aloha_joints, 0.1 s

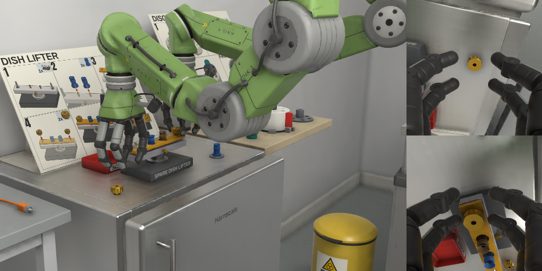R joints -9 -14 70 49 132 132 -19, 501 -131 90, 0 0 -100, -94 35 0, 32, tips 18 -24 146, 18 24 146, -18 25 146, -18 -24 146. L joints -11 -2 33 85 114 155 39, 479 122 80, 0 0 -100, -7 100 0, 37, tips 18 26 146, 18 -26 146, -18 -27 146, -18 26 147. Torso joints 790. Base. Camera -214 927 422, 51 -82 -27, -85 -53 1
[-0.186, -0.030, 0.569, 1.479, 1.989, 2.706, 0.678, 0.29, 0.018, 0.026, 0.146, 0.018, -0.026, 0.146, -0.018, -0.027, 0.146, -0.018, 0.026, 0.147, -0.157, -0.247, 1.223, 0.856, 2.301, 2.305, -0.328, 0.25, 0.018, -0.024, 0.146, 0.018, 0.024, 0.146, -0.018, 0.025, 0.146, -0.018, -0.024, 0.146, 0.790, 0.000, 0.000, 0.000]

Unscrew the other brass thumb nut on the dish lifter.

[-0.186, -0.030, 0.569, 1.479, 1.989, 2.705, 0.678, 0.29, 0.018, 0.026, 0.146, 0.018, -0.026, 0.146, -0.018, -0.027, 0.146, -0.018, 0.027, 0.147, -0.169, -0.239, 1.150, 0.953, 2.259, 2.364, 0.126, 0.25, 0.018, -0.023, 0.146, 0.018, 0.024, 0.146, -0.018, 0.024, 0.146, -0.018, -0.024, 0.146, 0.790, 0.000, 0.000, 0.000]
